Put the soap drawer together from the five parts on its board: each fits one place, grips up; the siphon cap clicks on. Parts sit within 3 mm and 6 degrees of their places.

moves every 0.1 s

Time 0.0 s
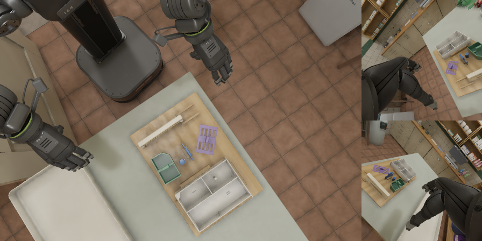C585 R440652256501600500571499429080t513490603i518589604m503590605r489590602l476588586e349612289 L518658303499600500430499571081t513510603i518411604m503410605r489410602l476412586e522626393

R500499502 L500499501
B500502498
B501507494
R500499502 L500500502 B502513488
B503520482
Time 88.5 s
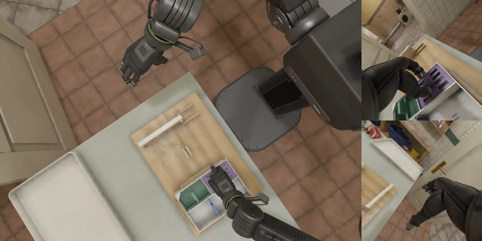C585 R483652299500600499419499442080t513490603i518589604m503590605r489590602l476588586e531612383 L536716228499600498552499415031t513483604i520439606m505439605r492466555l482467550e614652184

L503479498
L502483494500499500500
L503485490500498500500
L505487484500497500500e510493498
L508488478501496500500
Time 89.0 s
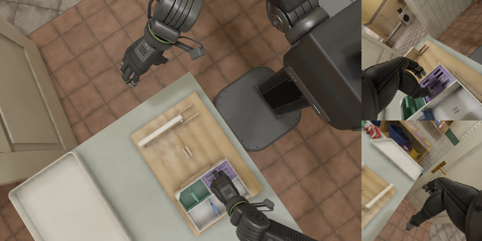C585 R483652299500600499419499442080t513490603i518589604m503590605r489590602l476588586e531612383 L537710224499600498554499416031t513483604i520439606m505439605r492466555l482467550e617650184

L510490471501495499500
L510491465501495499500
L511493459500494499500
L512494456500493500500
L514495455500493500500e520501497
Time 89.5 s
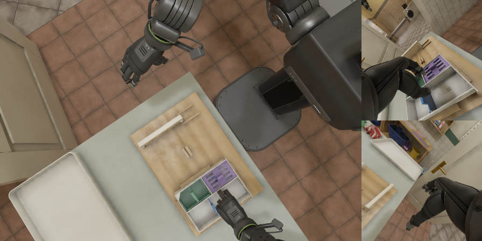C585 R483652299500600499419499442080t513490603i518589604m503590605r489590602l476588586e531612383 L541707209499600499561500420031t513483604i520439606m505439605r492466555l482467550e625650182

L514496454500493500500
L514497456501493500500
L513498459501493499500
L511499468
L507499480
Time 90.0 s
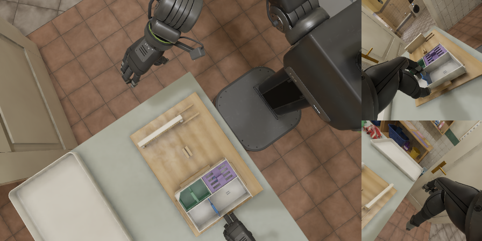C585 R483652299500600499419499442080t513490603i518589604m503590605r489590602l476588586e531612383 L546706193500600501567500426031t513483604i520439606m505439605r492466555l482467550e632651181

hold
L502499498499499500500
L501499500
hold
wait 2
Ri501500500r500493501l500499501
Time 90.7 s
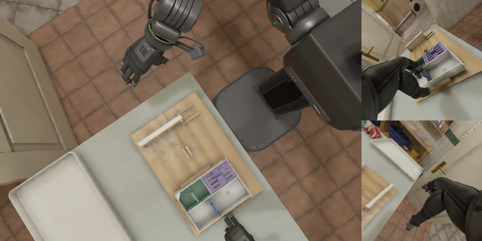C585 R483652299500600499419499442080t513490603i518589604m503590605r489590602l476588586e531612383 L547706192500600500568500427031t513483604i520439606m505439605r492466555l482467550e633652181

Rm501500500r500468497l501483506
Ri502500500m502500500r501447476l505456499
Rr502454458l506447476
Rr502475461l504463460
Rr500495477
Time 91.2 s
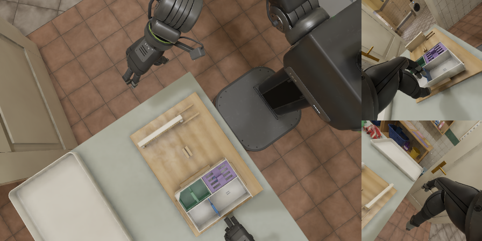C585 R483652299500600499419499442080t513490603i520589604m505590605r491534566l482533568e531612383 L547706192500600500568500427031t513483604i520439606m505439605r492466555l482467550e633652181

Rr500499493l500501485
Rr500500495l501501495
R501499502r500501497
R498499506r500501497
R494499514499501499500r500500499l500500499e502503508
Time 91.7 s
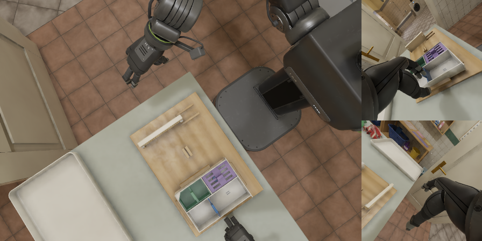C585 R483652299500600499419499442080t513489603i520589604m505590605r491534556l482533551e531612383 L547706192500600500568500427031t513483604i520439606m505439605r492466555l482467550e633652181

R489500525498502499500e504507514
R484501536496503498500e507513522
R480505546495503496500e508521528
R478510553494503495500e508528532
R477518557492501493500e507537534
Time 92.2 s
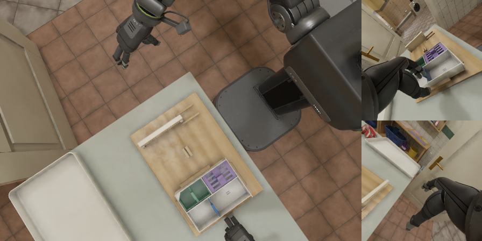C585 R477653313503600494417499445080t513489603i520589604m505590605r491534556l482533550e533619392 L547706192500600500568500427031t513483604i520439606m505439605r492466555l482467550e633651181

R479527557490498492500e506545534
R482538551489495491500e502554531
R486548540487490490500e497558524
R490558523486485490500e491563516
R494564502485480491500e482568505
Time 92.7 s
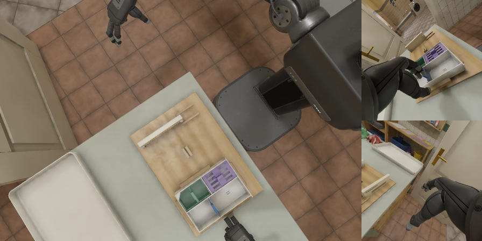C585 R469668331517596478422500438080t513489603i520589604m505590605r491534556l482533550e534640405 L546706192500600500568500427031t513483604i520439606m505439605r492466555l482467550e633651181

R500566479485474493500e475568493
R506563456485469496500e467564480 Le499501501
R512557437486465499500e460558467
R517548423487461503500e456544455
R523537413490459507500e454530445
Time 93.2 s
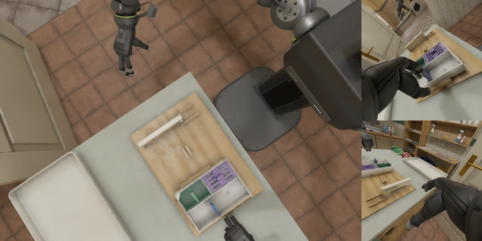C585 R471693315534589470453489412080t513489603i520589604m505590605r491534556l482533550e522664397 L546706192500600500568500427031t513483604i520439606m505439605r492466555l482467550e633652181

R527527411493458511500e455514439
R530518414495458514500e458500435
R530511422497460517500e463487435
R527506432499462519500e470477438
R523502444501466520500e476469442
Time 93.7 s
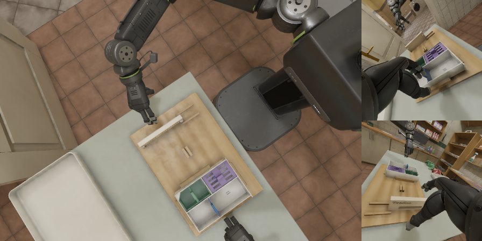C585 R482701282532593483511479403080t513489603i520589604m505590605r491534556l482533550e506665373 L546706192500600500568500427031t513483604i520439606m505439605r492466555l482467550e633652181

R518499456503469521500e483464447 Le498500500
R512497466504474520500e489463454
R506496475505478519500e494463460
R502494483504482516500e497468467
R499494489504486514500e499473473
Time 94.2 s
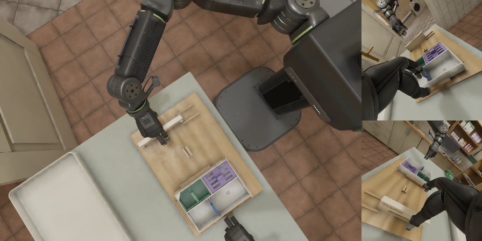C585 R485701268510599496549492413080t513489603i520589604m505590605r491534556l482533550e501651355 L547706192500600500568500427031t513483604i520439606m505439605r492466555l482467550e633652181

R499494493503490510500e501480482
R499496497502494507500e501486488
Re500493492
hold
hold
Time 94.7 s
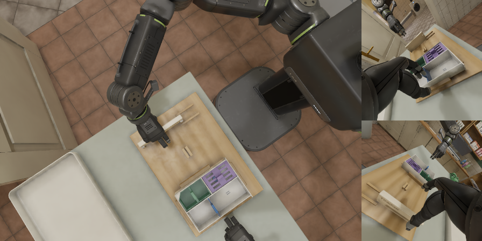C585 R485700267501600499557499418080t513489603i520589604m505590605r491534556l482533550e501645350 L547706192500600500568500427031t513483604i520439606m505439605r492466555l482467550e633652181

hold
hold
hold
R502499501
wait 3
R501503501t500504501i500493501m500496500
R502507501t500509501i500488501m500491500
R502512501t500511501i500486501m500488500
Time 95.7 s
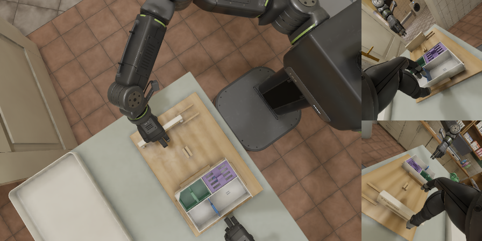C585 R485700267501600499557499418078t513493604i520582605m505586605r491534556l482533550e501646351 L547706192500600500568500427031t513483604i520439606m505439605r492466555l482467550e633652181

R501514501t500513500i500488500m500488500
R500517501t500512500i500489500m500488500
R500518501t500512500i500495500m500488500
R500520501t500507500i500496500m500495500
R501520501t500505500i500497500m500495500
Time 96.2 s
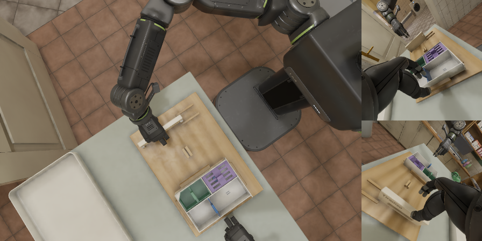C585 R485707267501600500557499418045t513511605i520568606m505568605r491534556l482533550e501649350 L547706192500600500568500427031t513483604i520439606m505439605r492466555l482467550e633652181

R501521501t500510499i500493499m500496499r500500499l500500499
R501520501t500501500i500499500m500498500l501500500
R501520501t501510499i500495500m500494499l500500499e499507495
R500520501t500496500i500502500m500501500l500500501
R500520501m500501500
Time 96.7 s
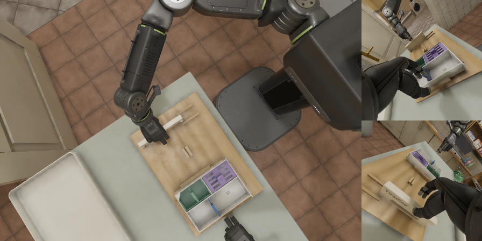C585 R485716267501600500557499418032t513519604i520563605m505563605r491534555l482533549e500653349 L547706192500600500568500427031t513483604i520439606m505439605r492466555l482467550e633652181

R501518501
R501516501
R501513501
R501509501
hold
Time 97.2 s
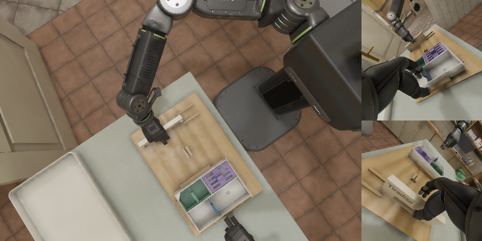C585 R485722267501600500557499418040t513513604i520566605m505566605r491534555l482533550e500656348 L547706192500600500568500427031t513483604i520439606m505439605r492466555l482467550e633652181

hold
hold
hold
Rt500505500i500495500m500495500
hold
hold
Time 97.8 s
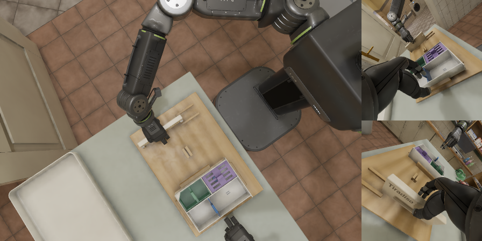C585 R485722267501600499557499418032t513516604i520561605m505562605r491534555l482533550e500656348 L547706192500600500568500427031t513483604i520439606m505439605r492466555l482467550e633652181

Rt500504500i500496500m500496500
Rt500503500i500496500m500496500
Rt500503500i500496500m500496500
Rt500503500i500496500m500496500
Rt500503500i500496500m500496500
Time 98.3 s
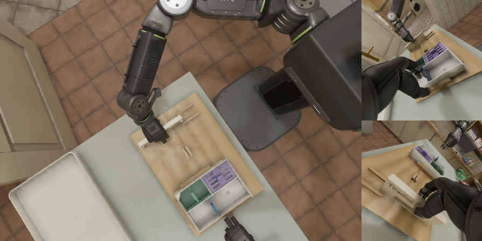C585 R485722267501600499557499418023t513521604i520556605m505556605r491534555l482533550e500656348 L547706192500600500568500427031t513483604i520439606m505439605r492466555l482467550e633652181

Rt500504500i500496500m500496500
Rt500504500i500496500m500496500
Rt500504500i500496500m500496500
Rt500504500i500496500m500495500
Rt500502500i500499500m500499500
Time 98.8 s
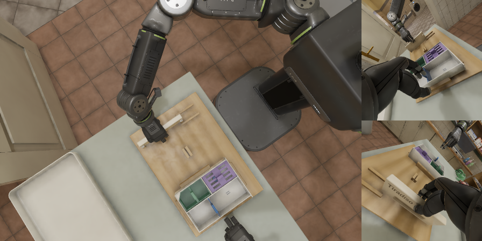C585 R485722267501600499557499418015t513523605i520551606m505551606r491534555l482533550e500656348 L547706192500600500568500427031t513483604i520439606m505439605r492466555l482467550e633652181

Rt500508498i499497499m500498499r500500499l501500498
Rt501514496i499495498m500495497r500500497
Rt501515495i499494498m500494497
Rt501515495i499492497m500492496l501500498
Rm499492497r500500498l501500498
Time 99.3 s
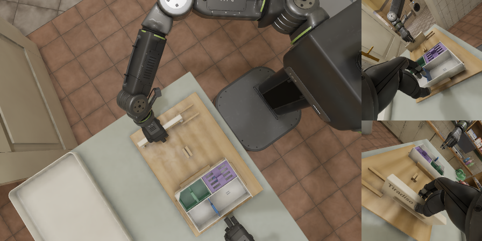C585 R485723267501600499557499418013t513526604i520551605m506551605r491534553l483533548e500656348 L547706192500600500568500427031t513483604i520439606m505439605r492466555l482467550e633652181

Rr500500498
Rr500500498l500500498
hold
Rr500500498l500500498
hold
R501496501
R500490500r500501498l500501499
R500483500
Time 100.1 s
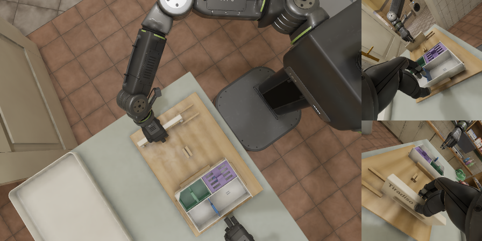C585 R485722267501600499557499418013t513525604i520551605m505551605r492533549l482533544e500656349 L547706192500600500568500427031t513483604i520439606m505439605r492466555l482467550e633652181

R500478501
R501475501
R501474501r500501499l500501499e501487500
R504473500500502500500
R508471499500505500500
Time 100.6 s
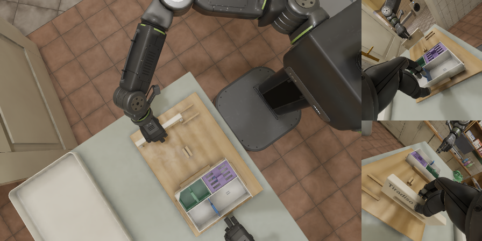C585 R485713267500600499557499418013t513525604i520551605m505551605r492535547l482535543e500651350 L547706192500600500568500427031t513483604i520439606m505439605r492466555l482467550e633652181

R514470497500509500500
R521470496500513500500
R525474495500516500500
R526480494500518499500e506477510
R526487492499518499500
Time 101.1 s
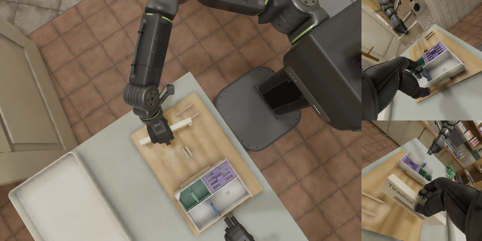C585 R492702265500600500542500409013t513525604i520551605m505551605r492535547l482535543e502644355 L547706192500600500568500427031t513483604i520439606m505439605r492466555l482467550e633652181

R526492491499518499500
R526496491500518500500
R527498492500518500500e505481496
R529499491500519500500e505482494
R530500490500519500500e504484491
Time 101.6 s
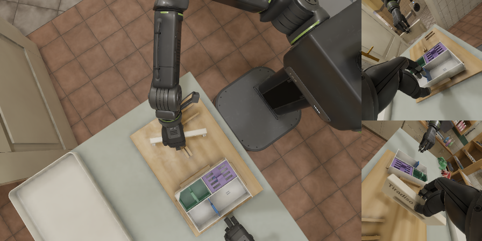C585 R502701261500600500518500402013t513525604i520551605m505551605r492535547l482535543e504635355 L547706192500600500568500427031t513483604i520439606m505439605r492466555l482467550e633652181

R531499488500520500500e504483486
R532499487500520499500e504483482
R533499486500520499500e503487479
R533498486499521499500e502493478
R533498486499521500500e501496476
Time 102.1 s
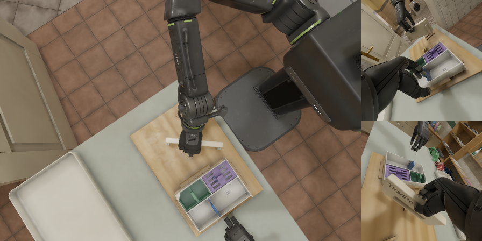C585 R514701256500600500490500400013t513525604i520551605m505551605r492535547l482535543e506629348 L547706192500600500568500427031t513483604i520439606m505439605r492466555l482467550e633652181

R532499486499521500500
R532499486499521500500
R532499485499520500500
R532499484499520500500
R532499484499519500500
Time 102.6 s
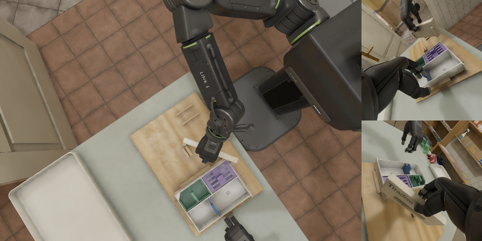C585 R527700250500600500463500407013t513525604i520551605m505551605r492535547l482535543e507627336 L547706192500600500568500427031t513483604i520439606m505439605r492466555l482467550e633652181

R531499484499518500500
R530499484499518500500e514493457
R528500485500517500500
R527499484500516500500
R525499485500515500500
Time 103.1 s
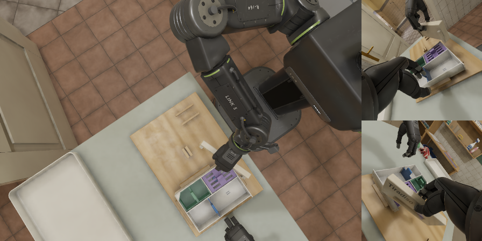C585 R538701243500600500441500419013t513525604i520551605m505551605r492535547l482535543e512625319 L547706192500600500568500427031t513483604i520439606m505439605r492466555l482467550e633652181

R524499485500514500500e521494463
R523499485500513500500e523492465
R522499485500512500500e523493467
R520500485499511500500e521498470
R519502485499510500500e519502472
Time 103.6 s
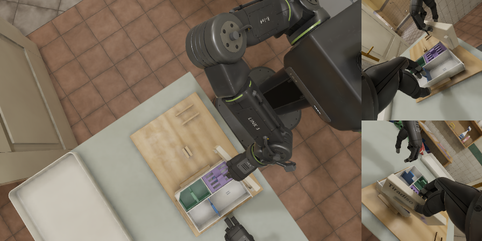C585 R547700236500600500428500431013t513525604i520551605m505551605r492535547l482535543e521622305 L547706192500600500568500427031t513483604i520439606m505439605r492466555l482467550e633652181

R517505485499509500500e515509473
R516508486500508500500e510518474
R515511487500507500500e504526476
R513512488500507500500e501530479
R510511491e500528483
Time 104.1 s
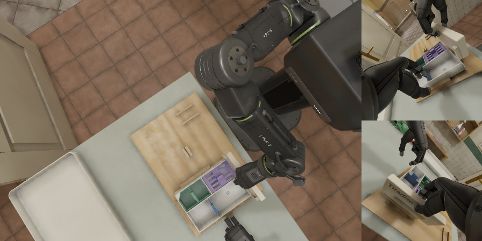C585 R554704230500600500420500440013t513525604i520551605m505551605r492535547l482535543e525629295 L547706192500600500568500427031t513483604i520439606m505439605r492466555l482467550e633652181

R507507495499503500500
hold
hold
hold
hold
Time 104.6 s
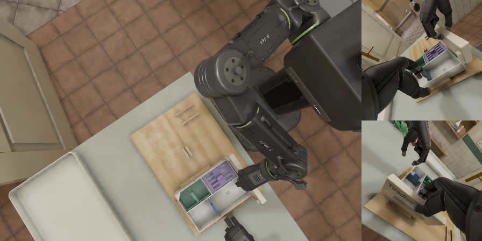C585 R555706228500600499419500442013t513525604i520551605m505551605r492535547l482535543e525633293 L547706192500600500568500427031t513483604i520439606m505439605r492466555l482467550e633652181

hold
hold
R499499502
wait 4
R500500501
R500501501501500500500
R500502501
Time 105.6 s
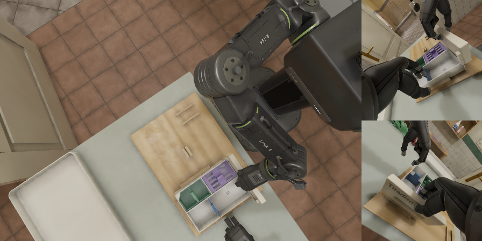C585 R555706229500600500419500442013t513525604i520551605m505551605r492535547l482535543e525633293 L547706192500600500568500427031t513483604i520439606m505439605r492466555l482467550e633652181

R500502501
R500503501
R500503501
R500503501501500500500
R501503501
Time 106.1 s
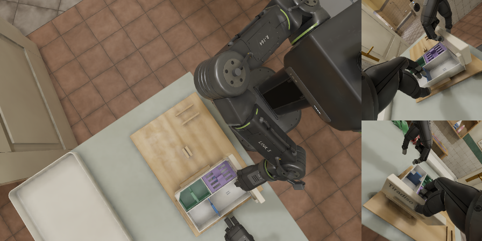C585 R555708228500600501419500442013t513525604i520551605m505551605r492535547l482535543e525634292 L547706192500600500568500427031t513483604i520439606m505439605r492466555l482467550e633652181

hold
hold
R500499502
hold
hold
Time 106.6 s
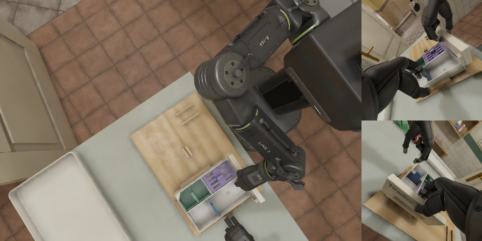C585 R555708228500600501419501442013t513525604i520551605m505551605r492535547l482535543e525635292 L547706192500600500568500427031t513483604i520439606m505439605r492466555l482467550e633652181

hold
R500500502
R500500503500501500500
hold
R500500502
hold
R500501501
R501502501
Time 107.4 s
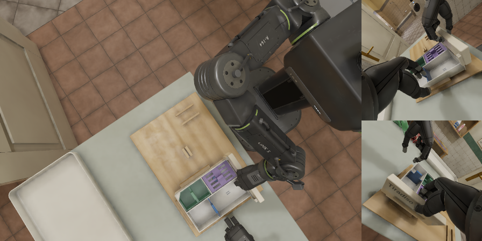C585 R555709229500600502418501442013t513525604i520551605m505551605r492535547l482535543e525635292 L547706192500600500568500427031t513483604i520439606m505439605r492466555l482467550e633652181

hold
R500502502
hold
R500501502
hold
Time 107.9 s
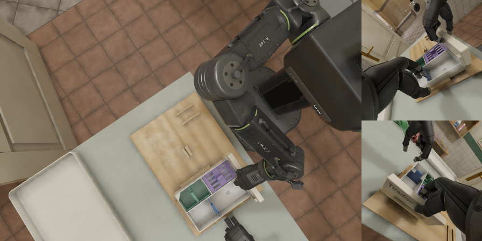C585 R555710229500600502418501442013t513525604i520551605m505551605r492535547l482535543e525635292 L547706192500600500568500427031t513483604i520439606m505439605r492466555l482467550e633652181

hold
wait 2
R501499501
R501500501
hold
R500501501
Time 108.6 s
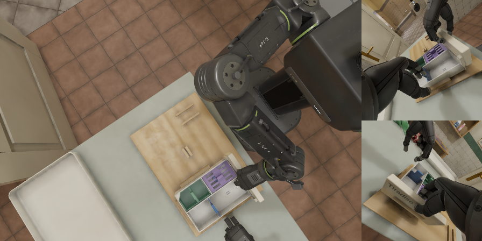C585 R555710229500600502418501442013t513525604i520551605m505551605r492535547l482535543e525636291 L547706192500600500568500427031t513483604i520439606m505439605r492466555l482467550e633652181

R500502501
R500502501
R500502501
hold
hold
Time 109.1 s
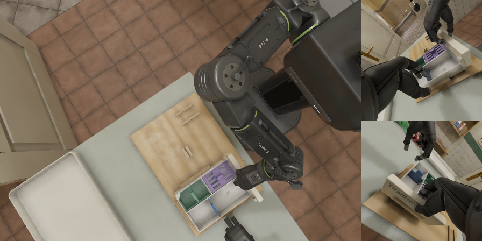C585 R555711229500600502418501442013t513525604i520551605m505551605r492535547l482535543e525636291 L547706192500600500568500427031t513483604i520439606m505439605r492466555l482467550e633652181

hold
R500501502e498505500
R500503502e496510500
R500506502e497510499
R500508502
R501509502
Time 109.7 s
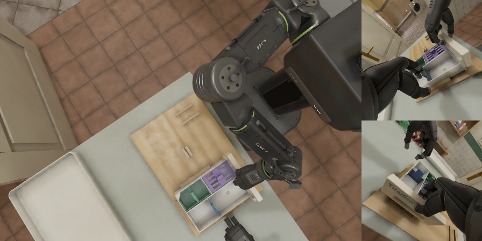C585 R555713229500600502418501442013t513525604i520551605m505551605r492535547l482535543e524639291 L547706192500600500568500427031t513483604i520439606m505439605r492466555l482467550e633652181

R501509502i499493498m500492496r499501500
R501509501
R501509501
R501509501
R500509502
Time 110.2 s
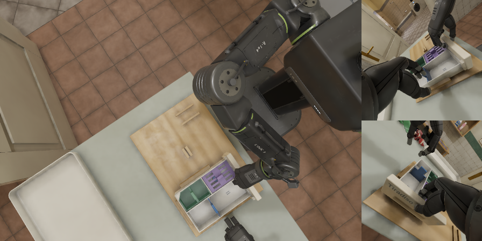C585 R555717229500600502418501442013t513525604i520551605m505551605r491536547l482535543e524641290 L547706192500600500568500427031t513483604i520439606m505439605r492466555l482467550e633652181

R500509502e498510499
R500509501499500500500e497513499
R500508501e498511499
R501506501
R501504501
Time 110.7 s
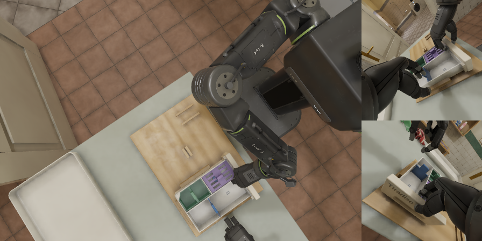C585 R555720229500600501418500442013t513525604i520551605m505551605r491536547l482535543e524645289 L547706192500600500568500427031t513483604i520439606m505439605r492466555l482467550e633652181

hold
hold
hold
R500503501
hold
hold
R500504501
hold
R500505501
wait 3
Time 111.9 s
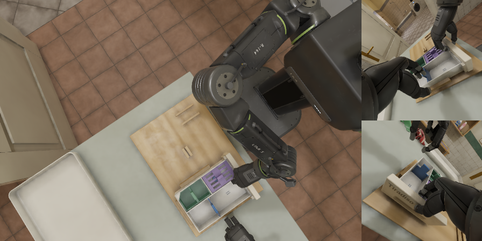C585 R555721228500600501418500442013t512524604i520550605m505550604r491536547l482535543e524646289 L547706192500600500568500427031t513483604i520439606m505439605r492466555l482467550e633652181

R500503501t501508498i500497499m500497499
R500502501t500501500i500501500m500500501
Rt500499500m500501500
Rt500499500i500502500m500502500
Rt500498500i500502500m500502500
Rt500498500i500503500m500503500
R501497502t501492500i500510501m500510501r500500502l500499502
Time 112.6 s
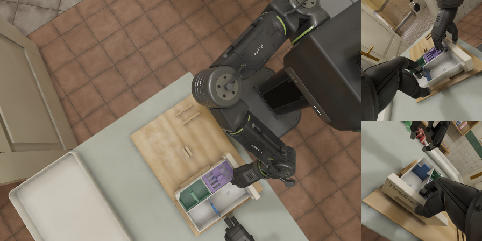C585 R555721228500600501418501442019t512521604i520553605m505553604r491536547l482535543e524646289 L547706192500600500568500427031t513483604i520439606m505439605r492466555l482467550e633652181

R501494502t501493500i500510500r500499503l501498503
R500490501t500496500m500508501r501497504l501498505
R500487501t500499500r500499505
R500483501e501487503
R500481501r500501503l500500502e502484503
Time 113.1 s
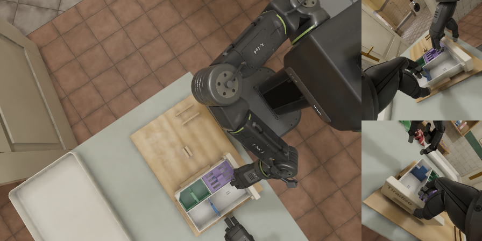C585 R555718228500600501418501442035t513515604i520563605m505563605r491534553l482533548e524644290 L547706192500600500568500427031t513483604i520439606m505439605r492466555l482467550e633652181

R500480501r500500502e503482503
R500482501
R500487501l500500501
R500492501r500500501
hold
